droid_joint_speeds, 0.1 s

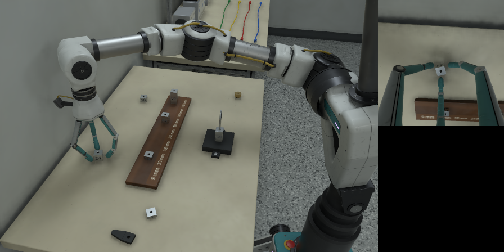R joints 117 12 -102 44 -75 93 -21, 755 -40 21, 0 0 -100, -62 -78 0, 43, tips 0 -28 199, 24 14 199, -24 14 199. Torso joints 180. Base. Camera 475 655 667, 1 -79 -61, -100 -2 0

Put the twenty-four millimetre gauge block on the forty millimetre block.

[0.00, 0.00, 0.00, 0.00, 0.00, 0.00, 0.00, 0.78, 0.000, 0.020, 0.000, -0.025, -0.013, 0.001, 0.021, -0.010, 0.000, 0.000, 0.000, 0.000, 0.00]
